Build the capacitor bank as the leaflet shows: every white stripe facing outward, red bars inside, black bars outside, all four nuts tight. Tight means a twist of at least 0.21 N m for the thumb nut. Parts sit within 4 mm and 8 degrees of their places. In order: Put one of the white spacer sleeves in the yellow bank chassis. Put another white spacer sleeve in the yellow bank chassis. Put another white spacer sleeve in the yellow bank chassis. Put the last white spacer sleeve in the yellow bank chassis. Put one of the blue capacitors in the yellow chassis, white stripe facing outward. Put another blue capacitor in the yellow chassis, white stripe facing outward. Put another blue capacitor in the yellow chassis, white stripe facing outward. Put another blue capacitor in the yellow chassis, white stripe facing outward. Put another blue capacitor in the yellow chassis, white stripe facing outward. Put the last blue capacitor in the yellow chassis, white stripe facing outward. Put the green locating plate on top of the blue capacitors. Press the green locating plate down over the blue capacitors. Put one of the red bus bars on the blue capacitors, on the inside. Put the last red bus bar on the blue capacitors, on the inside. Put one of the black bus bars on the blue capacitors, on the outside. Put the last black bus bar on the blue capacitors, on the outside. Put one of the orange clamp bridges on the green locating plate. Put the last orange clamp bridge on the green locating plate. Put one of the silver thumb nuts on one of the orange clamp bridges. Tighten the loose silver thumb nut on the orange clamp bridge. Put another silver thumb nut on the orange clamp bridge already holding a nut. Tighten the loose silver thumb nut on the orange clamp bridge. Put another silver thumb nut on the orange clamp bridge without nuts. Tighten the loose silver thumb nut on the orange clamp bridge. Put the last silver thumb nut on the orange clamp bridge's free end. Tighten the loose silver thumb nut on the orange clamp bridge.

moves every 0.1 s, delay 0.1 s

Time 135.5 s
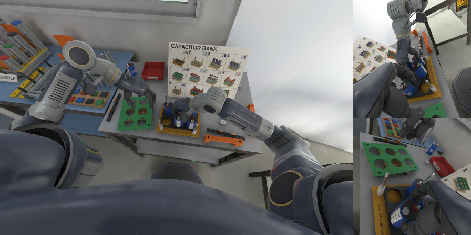C562 R502629323490599490432501574043t515517624i524575625m506574625r490543556l478542551e595603282 L463602320502599488401500485057t515490624i524417625m506417625r490460566l479461560e386587280 E508562

hold
hold
R501499499
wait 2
R501499499
R502501500
R502503501500499501500
R501503502
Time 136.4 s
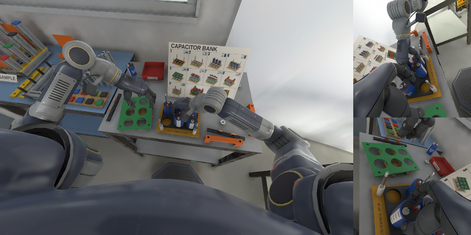C562 R502630323490599490432501573043t515517624i524575625m506574625r490543556l478542551e595603281 L463602320502599488401500485057t515490624i524417625m506417625r490460566l479461560e386587280 E508562

R501503501
R501504499
R501504499
R501504499
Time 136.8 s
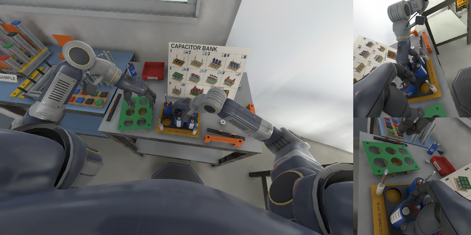C562 R502632324490599490432500573043t515517624i524575625m506574625r490543556l478542551e595604280 L463602320502599488401500485057t515490624i524417625m506417625r490460566l479461560e386587280 E508562

R501504498
R500504498
R500504499
R501503499
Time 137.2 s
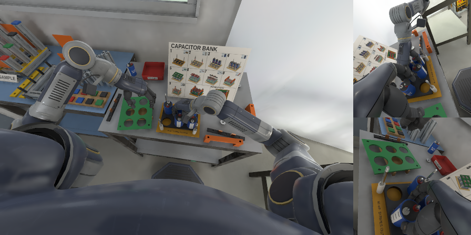C562 R502634324490599490432500573043t515517624i524575625m506574625r490543556l478542551e595605279 L463602320502599488401500485057t515490624i524417625m506417625r490460566l479461560e386587280 E508562

R501501499
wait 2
R501501499t500512498i499494499m500495499
Rt500501500i500499500m500499500
Rt500499500i500501500m500501500
Rt500497500i500503500m500503500
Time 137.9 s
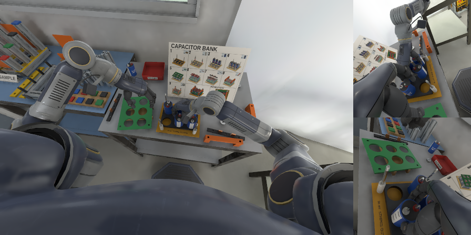C562 R502635324490599490432500573045t515515624i524576625m506575625r490543556l478542551e595605279 L463602320502599488401500485057t515490624i524417625m506417625r490460566l479461560e386587280 E508562

Rt500497500i500504500m500504500
Rt500494500i500506500m500508500r500499502l500499501
Rt500497500m500506500r500498504l500498504
Rr500499503l501497504
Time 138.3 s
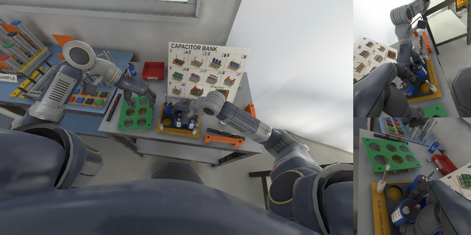C562 R502635324490599490432500573056t515510624i524582625m506582625r490542557l478541552e595605279 L463601320502599488401500485057t515490624i524417625m506417625r490460566l479461560e386587280 E508562

Rr500499506l501499505
hold
Rr500500504l500500503
Rr500500502
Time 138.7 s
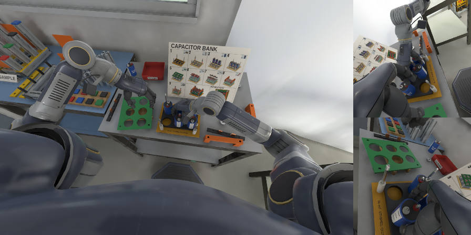C562 R502635324490599490432500573057t515511624i524583625m506583625r490541563l478540557e595605279 L463601320502599488401500485057t515490624i524417625m506417625r490460566l479461560e386587280 E508562

R500494499r500500502l500500502
R500482499
R500469499r500500502l501500501
R500460498r500499501e501480521
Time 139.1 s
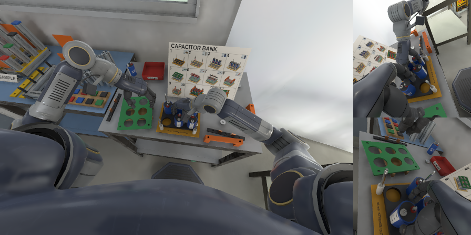C562 R502626324490599490432500573057t515511624i524583625m506583625r490541566l478539559e595602282 L463602320502599488401500485057t515490624i524417625m506417625r490460566l479461560e386587280 E508562

R500454499e500475524
R500452499e498473524
R500456499e496475522
R500466499e497480517
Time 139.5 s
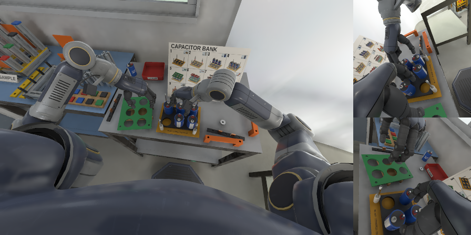C562 R502606324490599490432500573057t515511624i524583625m506583625r490540566l479539559e594592292 L463602320502599488401500485057t515490624i524417625m506417625r490460566l479461560e386588280 E508562

R500478499
R501490499
hold
hold
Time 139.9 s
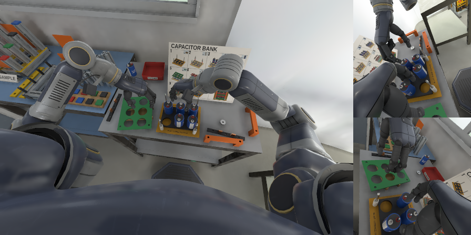C562 R502603324490599490432500573057t515511624i524583625m506583625r490540566l479539559e594588295 L463602320502599488401500485057t515490624i524417625m506417625r490460566l479461560e386587280 E508562

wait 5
R500500499 B500502500
B500510500
R500500499 B500522500
R497500499 B499533500
